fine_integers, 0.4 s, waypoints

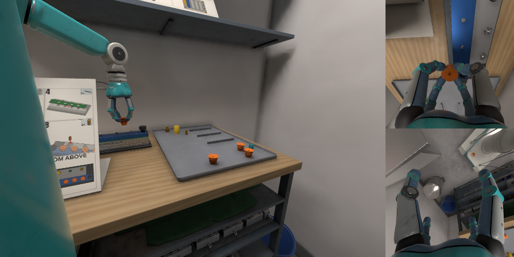R 448 -180 1043, 0 0 -100, 0 100 0, 126, tips 0 -73 123, 72 0 123, 0 72 123, -72 0 123. L 283 652 1014, 2 -1 -100, -42 91 -2, 26, tips 0 20 123, 20 0 123, 0 -20 122, -20 0 123. Base. Head 50 15. Camera 136 72 1117, 62 74 -26, 77 -64 0
44755,-18031,104346,-5,-31393,-13,12610,0,-7259,12320,7240,0,12327,0,7241,12326,-7239,0,12327,28333,65190,101373,-6716,30549,-224,2609,0,1958,12272,1957,0,12267,0,-1991,12242,-1984,0,12269,0,0,0,8715,2620

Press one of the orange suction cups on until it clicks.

44754,-18033,104351,-7,-31407,-8,12610,0,-7253,12323,7235,0,12329,0,7235,12329,-7235,0,12329,20800,71074,101357,-6440,30552,-119,1159,0,1549,12042,1249,0,11950,0,-1302,11954,-1264,0,11950,-7,-1,0,8713,2619
